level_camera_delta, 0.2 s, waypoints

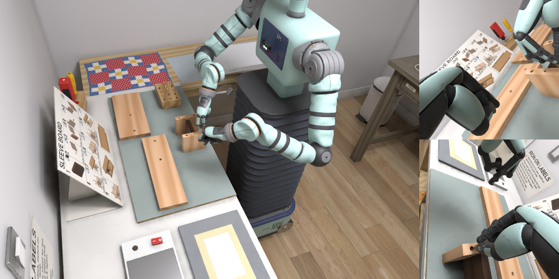R 16 867 956, 0 100 0, -42 0 -91, 0, tips 13 34 104, 20 42 105, 5 46 105. L 26 843 831, -31 94 14, 94 32 -12, 0, tips 17 -37 68, 15 -40 104, 5 -37 63. Base. Camera 1867, 3 70 71, 100 -5 0

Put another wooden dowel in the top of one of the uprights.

R500502500500501500501t499504499i499498499m500497498 L500500500500500500500t500500500i500500500m500500500 B500500500
